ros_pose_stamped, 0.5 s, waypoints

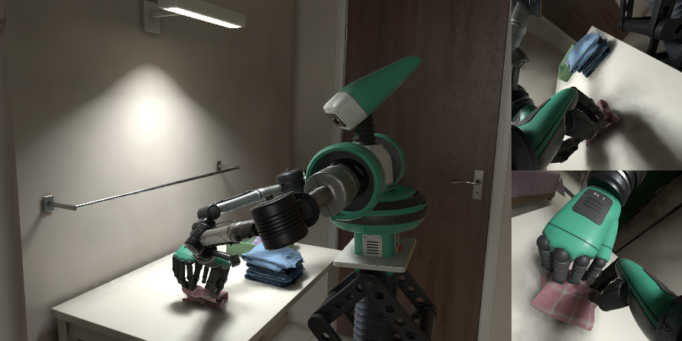R 460 246 873, 1 3 -100, 5 100 3, 0, tips 15 36 125, 21 51 126, 4 50 126, -13 47 122, -28 49 109. L 379 250 874, 22 -6 -97, 6 100 -5, 0, tips 13 -37 125, 21 -54 126, 4 -50 127, -12 -47 121, -27 -49 109. Base. Camera -242 1321 1414, 42 -90 -15, -91 -42 1
right_pose: {position: {x: 0.4604, y: 0.2461, z: 0.8734}, orientation: {x: 0.027, y: 0.999, z: 0.016, w: 0.003}}
right_gripper: {position: 0.0002}
right_thumb: {thumb_x: 0.0145, thumb_y: 0.0356, thumb_z: 0.1247}
right_index: {index_x: 0.0208, index_y: 0.0514, index_z: 0.1257}
right_middle: {middle_x: 0.0040, middle_y: 0.0502, middle_z: 0.1258}
right_ring: {ring_x: -0.0126, ring_y: 0.0469, ring_z: 0.1218}
right_little: {little_x: -0.0277, little_y: 0.0489, little_z: 0.1091}
left_pose: {position: {x: 0.3791, y: 0.2503, z: 0.8743}, orientation: {x: 0.027, y: 0.993, z: -0.026, w: 0.111}}
left_gripper: {position: 0.0003}
left_thumb: {thumb_x: 0.0134, thumb_y: -0.0368, thumb_z: 0.1249}
left_index: {index_x: 0.0212, index_y: -0.0539, index_z: 0.1256}
left_middle: {middle_x: 0.0038, middle_y: -0.0502, middle_z: 0.1268}
left_ring: {ring_x: -0.0125, ring_y: -0.0468, ring_z: 0.1214}
left_little: {little_x: -0.0273, little_y: -0.0490, little_z: 0.1094}
base: {forward: 0.0000, left: 0.0000, turn_left: 0.000}

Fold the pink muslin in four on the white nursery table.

right_pose: {position: {x: 0.4604, y: 0.2419, z: 0.8646}, orientation: {x: 0.027, y: 1.000, z: 0.014, w: 0.004}}
right_gripper: {position: 0.0000}
right_thumb: {thumb_x: 0.0173, thumb_y: 0.0550, thumb_z: 0.1181}
right_index: {index_x: 0.0200, index_y: 0.0412, index_z: 0.1214}
right_middle: {middle_x: 0.0045, middle_y: 0.0450, middle_z: 0.1230}
right_ring: {ring_x: -0.0126, ring_y: 0.0475, ring_z: 0.1218}
right_little: {little_x: -0.0277, little_y: 0.0491, little_z: 0.1091}
left_pose: {position: {x: 0.3784, y: 0.2460, z: 0.8651}, orientation: {x: 0.027, y: 0.993, z: -0.026, w: 0.111}}
left_gripper: {position: 0.0000}
left_thumb: {thumb_x: 0.0165, thumb_y: -0.0560, thumb_z: 0.1181}
left_index: {index_x: 0.0202, index_y: -0.0444, index_z: 0.1217}
left_middle: {middle_x: 0.0040, middle_y: -0.0422, middle_z: 0.1226}
left_ring: {ring_x: -0.0124, ring_y: -0.0476, ring_z: 0.1215}
left_little: {little_x: -0.0272, little_y: -0.0491, little_z: 0.1093}
base: {forward: 0.0001, left: -0.0006, turn_left: -0.001}
